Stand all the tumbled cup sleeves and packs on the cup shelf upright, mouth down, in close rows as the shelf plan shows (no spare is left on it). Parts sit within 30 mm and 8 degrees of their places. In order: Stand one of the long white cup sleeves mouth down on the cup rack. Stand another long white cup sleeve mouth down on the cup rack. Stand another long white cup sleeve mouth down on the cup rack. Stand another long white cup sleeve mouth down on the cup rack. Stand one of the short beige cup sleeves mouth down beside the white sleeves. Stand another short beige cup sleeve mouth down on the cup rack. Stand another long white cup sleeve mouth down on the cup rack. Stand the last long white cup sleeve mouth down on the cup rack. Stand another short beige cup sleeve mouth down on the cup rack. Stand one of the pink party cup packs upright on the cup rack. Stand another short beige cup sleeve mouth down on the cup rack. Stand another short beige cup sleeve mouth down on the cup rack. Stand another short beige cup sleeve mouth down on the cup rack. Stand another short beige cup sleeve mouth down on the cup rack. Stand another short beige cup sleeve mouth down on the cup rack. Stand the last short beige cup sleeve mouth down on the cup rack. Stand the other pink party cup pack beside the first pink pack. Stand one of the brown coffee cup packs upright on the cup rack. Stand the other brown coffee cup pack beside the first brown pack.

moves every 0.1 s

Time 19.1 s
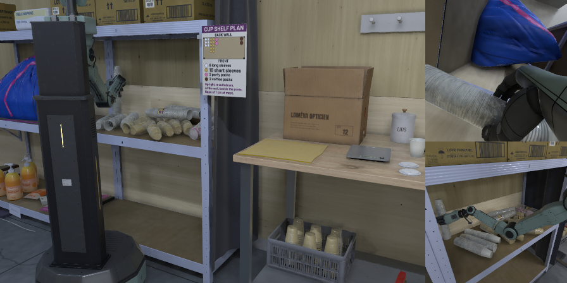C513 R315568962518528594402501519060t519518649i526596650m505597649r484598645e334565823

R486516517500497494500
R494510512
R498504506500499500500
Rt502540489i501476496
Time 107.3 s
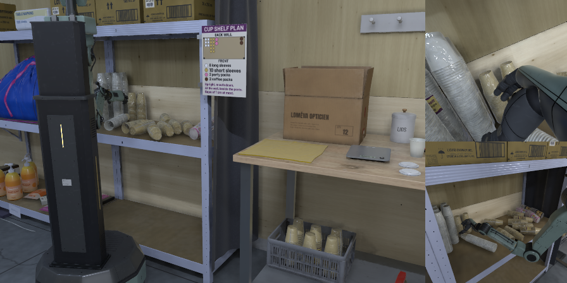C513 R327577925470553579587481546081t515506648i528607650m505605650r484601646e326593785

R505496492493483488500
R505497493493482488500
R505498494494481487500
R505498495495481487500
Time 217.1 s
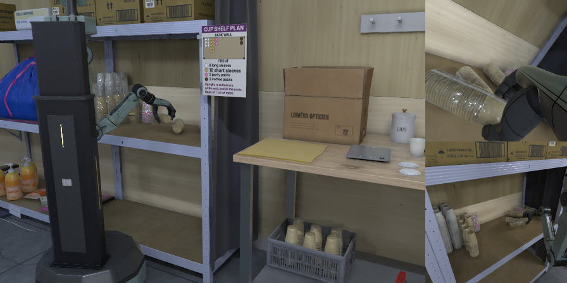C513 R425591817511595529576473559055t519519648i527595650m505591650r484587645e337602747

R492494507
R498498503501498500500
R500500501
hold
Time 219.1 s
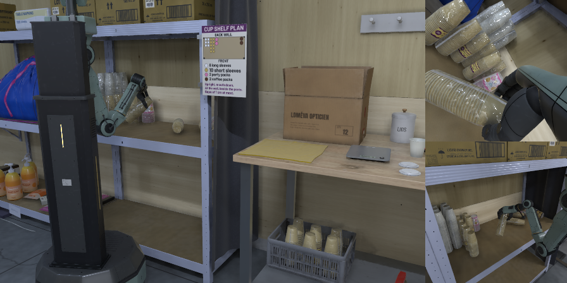C513 R385576859527585545456469584055t519519648i527595650m505591650r484587645e350598764

R474493529504476488500
R475494529505476488500
R475495528507477487500
R474495527507477487500
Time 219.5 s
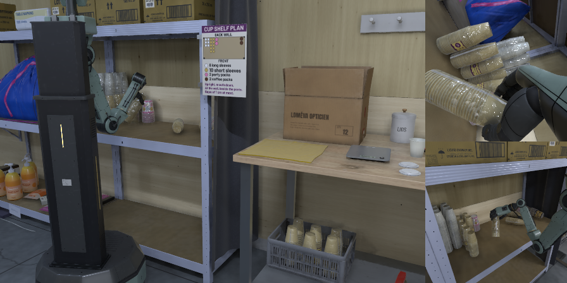C513 R373574872525575561424476561055t519519648i527595650m505591650r484587645e352596771

R475495527508477488500
R476496527509477488500
R477498527510477488500
R477498527511478489500
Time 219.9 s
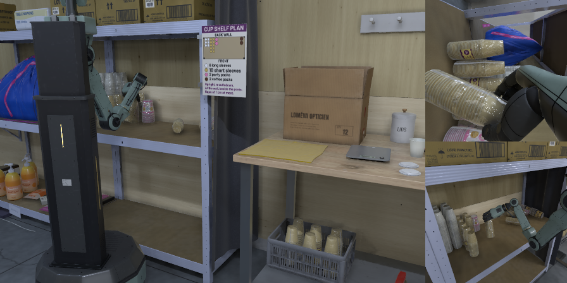C513 R362573884513562578405486527055t519519648i527595650m505591650r484587645e354593779

R477500528512478490500t501540489i500476495m501487496r500497500
R478501528513479490500
R479504527514481491500
R480507526513482493500
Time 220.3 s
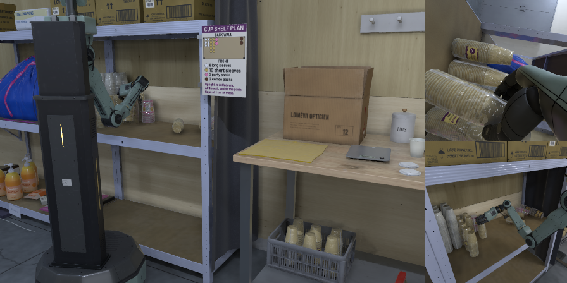C513 R352574896495544590400499495055t518519648i527595650m505591650r484588645e354590787

R483510524512485495500
R486512523510489496500
R490512520506493498500
R493511515503496499500
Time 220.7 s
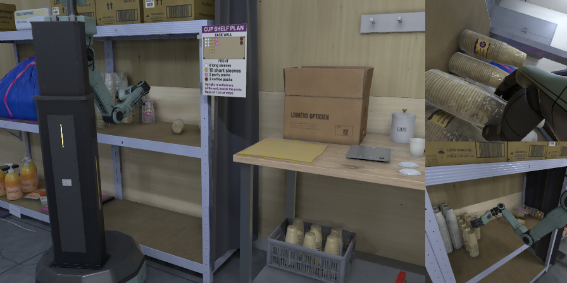C513 R346579906482533593402505479055t518519648i527595650m505591650r484588645e354587793

R497506508
R500502502
hold
hold
R500500500
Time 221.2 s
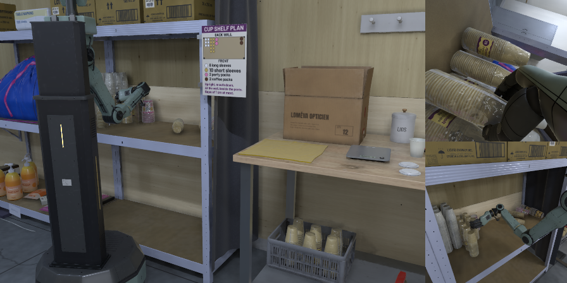C513 R346580907482532593402506479055t518519648i527595650m505591650r484588645e354586794

R499501502
R498501504
R497501504
R497502504499500501500
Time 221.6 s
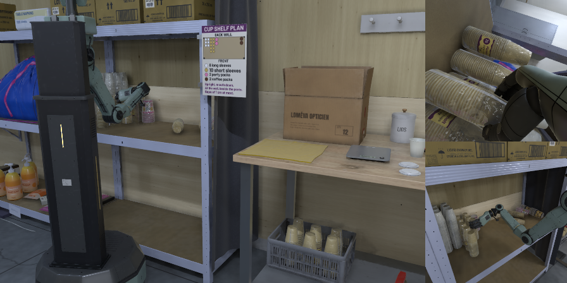C513 R345581909482532593402506479055t518519648i527595650m505591650r484588645e354586795

R497502503
R498503502
R500504501
R500504500
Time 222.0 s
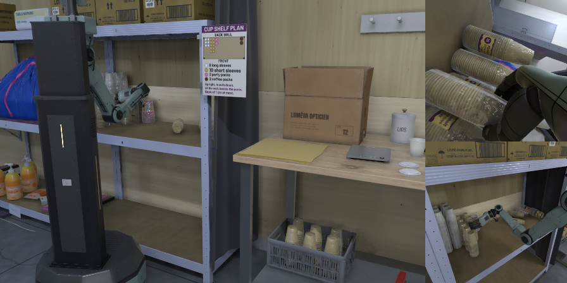C513 R345583910482533593402505479055t518519648i527595650m505591650r484588645e354586795

R500504500
R500504500
R500504499
R500499500
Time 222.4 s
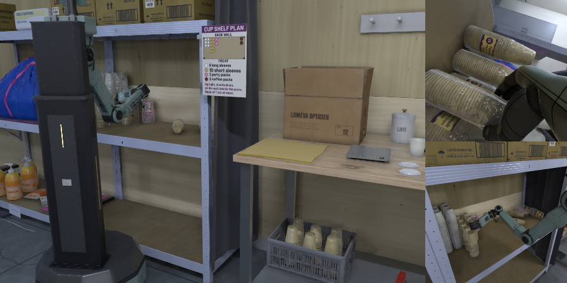C513 R345584910482533593402504479055t518519648i527595650m505591650r484588645e353586795

Rt504540489r501496500
hold
hold
hold
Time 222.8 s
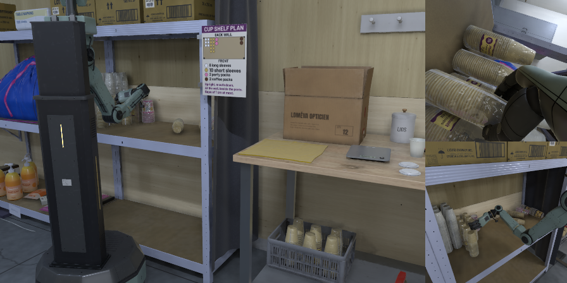C513 R345583910482533593402505479055t518519648i527595650m505591650r484588646e354586795

Rr500498500
Rt494486499i500513500m500512500r500513500
Rt494481499i500517500r501513500
R500500499i499517499m500512500r501513500
